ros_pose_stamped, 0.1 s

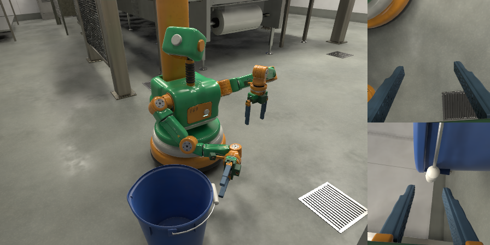R 509 -143 239, 64 -77 3, -2 -5 -100, 44. L 277 208 293, 0 0 -100, 0 100 0, 80. Camera 1009 -536 893, -76 39 -52, 48 88 -4
right_pose: {position: {x: 0.5086, y: -0.1428, z: 0.2389}, orientation: {x: -0.253, y: 0.651, z: -0.679, w: 0.228}}
right_gripper: {position: 0.0440}
left_pose: {position: {x: 0.2766, y: 0.2077, z: 0.2926}, orientation: {x: 0.001, y: -1.000, z: -0.001, w: 0.001}}
left_gripper: {position: 0.0800}

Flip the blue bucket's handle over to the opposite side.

right_pose: {position: {x: 0.5088, y: -0.1424, z: 0.2351}, orientation: {x: -0.252, y: 0.650, z: -0.679, w: 0.228}}
left_pose: {position: {x: 0.2770, y: 0.2078, z: 0.2884}, orientation: {x: 0.000, y: -1.000, z: -0.001, w: 0.001}}
